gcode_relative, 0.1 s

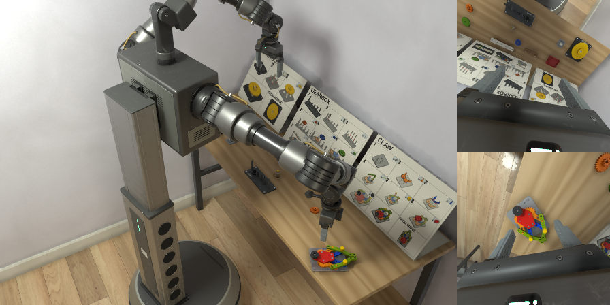R 275 -586 139, 0 0 -100, 90 44 0, 80. L 538 -13 461, 0 0 -100, 0 100 0, 110. Base. Camera -715 -1220 1449, 50 59 -64, 75 -66 -2

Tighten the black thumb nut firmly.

M2
